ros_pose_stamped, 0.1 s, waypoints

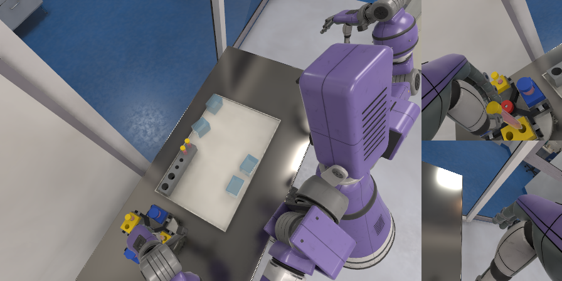R 323 -517 283, 0 0 -100, 96 -27 0, 96, tips 15 -12 123, 21 106 124, 4 106 125, -12 107 122. L 362 462 274, 2 0 -100, -98 -21 -2, 13, tips 15 -32 124, 24 -60 125, 7 -60 125, -10 -43 56. Base. Camera 150 319 1030, 34 -25 -91, -76 -64 -11
right_pose: {position: {x: 0.3228, y: -0.5172, z: 0.2826}, orientation: {x: 0.795, y: 0.606, z: 0.000, w: 0.002}}
right_gripper: {position: 0.0960}
right_thumb: {thumb_x: 0.0150, thumb_y: -0.0120, thumb_z: 0.1231}
right_index: {index_x: 0.0211, index_y: 0.1057, index_z: 0.1242}
right_middle: {middle_x: 0.0040, middle_y: 0.1062, middle_z: 0.1253}
right_ring: {ring_x: -0.0125, ring_y: 0.1067, ring_z: 0.1216}
left_pose: {position: {x: 0.3619, y: 0.4621, z: 0.2740}, orientation: {x: -0.777, y: 0.629, z: -0.009, w: 0.005}}
left_gripper: {position: 0.0131}
left_thumb: {thumb_x: 0.0148, thumb_y: -0.0318, thumb_z: 0.1238}
left_index: {index_x: 0.0240, index_y: -0.0596, index_z: 0.1252}
left_middle: {middle_x: 0.0065, middle_y: -0.0602, middle_z: 0.1248}
left_ring: {ring_x: -0.0101, ring_y: -0.0428, ring_z: 0.0558}
base: {forward: 0.0000, left: 0.0000, turn_left: 0.000}

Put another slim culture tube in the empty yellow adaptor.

right_pose: {position: {x: 0.3228, y: -0.5170, z: 0.2827}, orientation: {x: 0.795, y: 0.607, z: -0.001, w: 0.002}}
right_thumb: {thumb_x: 0.0149, thumb_y: -0.0119, thumb_z: 0.1231}
right_index: {index_x: 0.0211, index_y: 0.1056, index_z: 0.1243}
right_middle: {middle_x: 0.0039, middle_y: 0.1062, middle_z: 0.1253}
right_ring: {ring_x: -0.0126, ring_y: 0.1067, ring_z: 0.1216}
left_pose: {position: {x: 0.3615, y: 0.4634, z: 0.2254}, orientation: {x: -0.775, y: 0.632, z: 0.000, w: 0.001}}
left_gripper: {position: 0.0000}
left_thumb: {thumb_x: 0.0157, thumb_y: -0.0440, thumb_z: 0.1199}
left_index: {index_x: 0.0228, index_y: -0.0537, index_z: 0.1232}
left_middle: {middle_x: 0.0062, middle_y: -0.0542, middle_z: 0.1231}
left_ring: {ring_x: -0.0101, ring_y: -0.0426, ring_z: 0.0560}
base: {forward: -0.0003, left: 0.0000, turn_left: 0.000}
